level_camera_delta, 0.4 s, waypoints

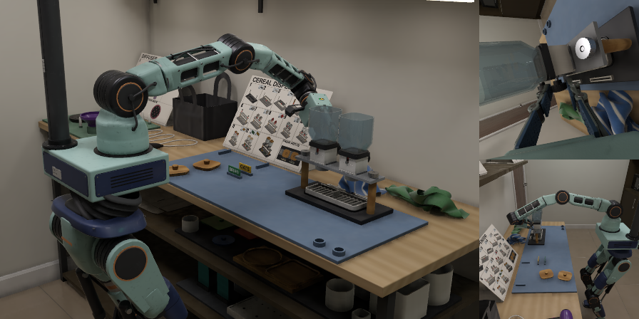R 286 504 1732, 30 52 -80, -33 85 42, 33. Base. Camera 669, 0 30 95, 100 -1 0

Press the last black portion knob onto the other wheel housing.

R498500498500501500498 B500500500
